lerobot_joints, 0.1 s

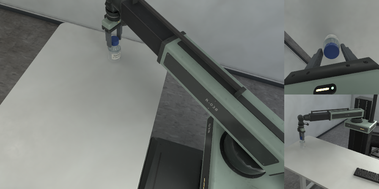R joints 37 212 0 -90 -14, 637 -436 131, 0 0 -100, 39 92 0, 62. Torso joints 608. Camera 391 243 854, 3 -50 -86, -96 -26 11
{"j1.pos": 36.7, "j2.pos": 211.6, "j3.pos": 0.2, "j4.pos": -90.1, "j5.pos": -14.0, "grip.pos": 56, "t1.pos": 607.6}

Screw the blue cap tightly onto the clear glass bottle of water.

{"j1.pos": 36.7, "j2.pos": 211.8, "j3.pos": 0.2, "j4.pos": -90.1, "j5.pos": -14.1, "grip.pos": 35, "t1.pos": 607.6}
